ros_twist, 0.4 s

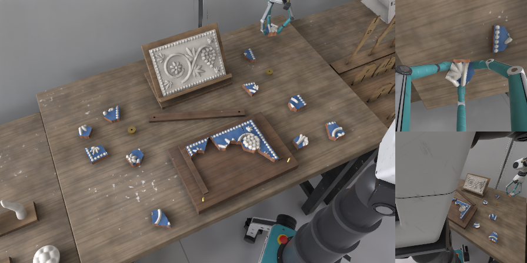R 419 -668 83, 0 -1 -100, 100 5 0, 43, tips 0 -27 199, 25 15 199, -24 15 199. Base. Camera 264 446 997, 21 -50 -84, -92 -39 0

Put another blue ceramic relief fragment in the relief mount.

twist: {linear: {x: -0.052, y: 0.131, z: 0.009}, angular: {x: -0.01, y: 0.00, z: 0.69}}
gripper: {position: 0.029}
thumb: {thumb_x: 0.000, thumb_y: 0.000, thumb_z: 0.000}
index: {index_x: 0.000, index_y: 0.000, index_z: 0.000}
middle: {middle_x: 0.000, middle_y: 0.000, middle_z: 0.000}
cmd_vel: {linear: {x: 0.000, y: 0.000}, angular: {z: 0.000}}
